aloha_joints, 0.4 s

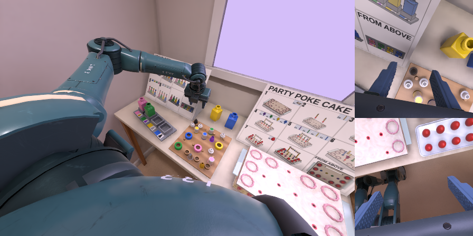R joints 98 87 -72 127 -73 110 -137, 300 -361 292, 0 0 -100, 0 -100 0, 110. L joints 98 50 -110 99 -106 67 -114, 541 266 134, 33 7 -94, 21 -98 0, 57. Torso joints 405. Base. Head 38 46. Camera 93 49 534, 55 43 -72, 62 -79 0
[1.705, 0.874, -1.911, 1.734, -1.850, 1.167, -1.984, 0.52, 1.707, 1.521, -1.252, 2.219, -1.278, 1.925, -2.390, 1.00, 0.405, 0.000, 0.000, 0.000, 0.664, 0.804]

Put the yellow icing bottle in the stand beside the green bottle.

[1.654, 0.695, -1.858, 1.484, -1.717, 1.068, -2.412, 0.52, 1.710, 1.520, -1.250, 2.218, -1.275, 1.928, -2.388, 1.00, 0.404, 0.000, 0.000, 0.000, 0.662, 0.804]
